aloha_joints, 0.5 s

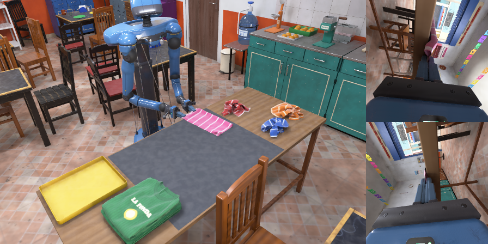R joints -35 -17 100 -104 -25 16, 496 -40 804, 98 18 0, 0 0 -100, 2. L joints -29 -20 102 -110 -21 21, 494 68 806, 99 -17 0, 0 0 100, 6. Torso joints 573. Base. Camera 1934 -1173 1981, -65 51 -56, 63 77 -3
[-0.514, -0.344, 1.788, -1.914, -0.367, 0.364, 0.06, -0.605, -0.301, 1.753, -1.824, -0.442, 0.276, 0.02, 0.573, 0.000, 0.000, 0.000]

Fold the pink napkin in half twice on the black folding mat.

[-0.512, -0.341, 1.777, -1.935, -0.368, 0.388, 0.00, -0.603, -0.300, 1.743, -1.840, -0.442, 0.296, 0.00, 0.573, 0.000, 0.000, 0.000]
